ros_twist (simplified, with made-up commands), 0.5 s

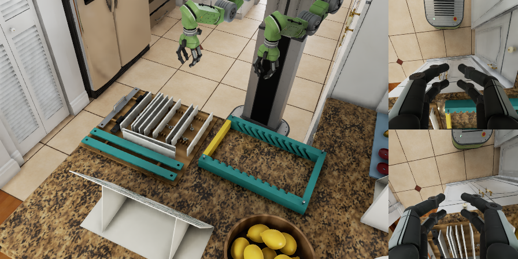R 553 -235 137, 0 0 -100, 3 100 0, 29, tips 18 -23 147, 18 23 147, -18 23 147, -18 -22 146. L 443 110 144, 0 0 -100, 1 100 0, 16, tips 18 16 147, 18 -16 147, -18 -16 147, -18 16 147. Base. Camera 1685 481 1053, -60 -35 -72, -54 84 3

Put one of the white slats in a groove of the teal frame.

right_twist: {linear: {x: 0.003, y: -0.001, z: -0.002}, angular: {x: 0.00, y: 0.00, z: 0.00}}
right_gripper: {position: 0.029}
right_thumb: {thumb_x: 0.000, thumb_y: 0.000, thumb_z: 0.000}
right_index: {index_x: 0.000, index_y: 0.000, index_z: 0.000}
right_middle: {middle_x: 0.000, middle_y: 0.000, middle_z: 0.000}
right_ring: {ring_x: 0.000, ring_y: 0.000, ring_z: 0.000}
left_twist: {linear: {x: 0.003, y: -0.002, z: -0.002}, angular: {x: 0.00, y: -0.01, z: 0.00}}
left_gripper: {position: 0.016}
left_thumb: {thumb_x: 0.000, thumb_y: 0.000, thumb_z: 0.000}
left_index: {index_x: 0.000, index_y: 0.000, index_z: 0.000}
left_middle: {middle_x: 0.000, middle_y: 0.000, middle_z: 0.000}
left_ring: {ring_x: 0.000, ring_y: 0.000, ring_z: 0.000}
cmd_vel: {linear: {x: 0.153, y: -0.075}, angular: {z: 0.050}}
